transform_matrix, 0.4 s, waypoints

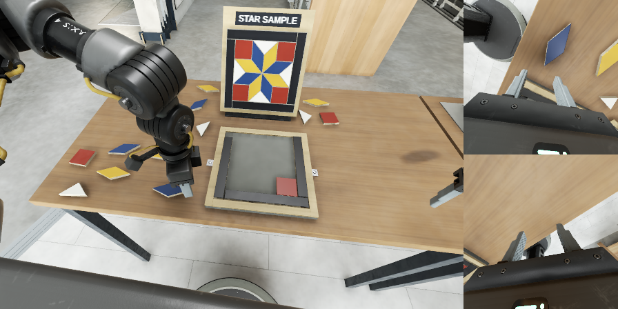R 380 -450 86, 0 1 -100, -39 -92 0, 62. L 376 159 65, 0 -1 -100, 94 34 0, 53. Base. Head 8 52. Camera 125 11 522, 61 9 -79, 14 -99 0
right matrix: 0.921 -0.390 -0.003 0.380 -0.390 -0.921 0.007 -0.450 -0.006 -0.005 -1.000 0.086; gripper: 0.062
left matrix: -0.341 0.940 0.001 0.376 0.940 0.341 -0.006 0.159 -0.006 -0.001 -1.000 0.065; gripper: 0.053
base: 0.000 0.000 0.000
head: 0.140 0.907

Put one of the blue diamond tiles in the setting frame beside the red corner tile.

right matrix: 0.921 -0.390 -0.003 0.380 -0.390 -0.921 0.006 -0.451 -0.005 -0.004 -1.000 0.086
left matrix: -0.436 0.900 0.001 0.374 0.900 0.436 -0.003 0.218 -0.002 -0.001 -1.000 0.047
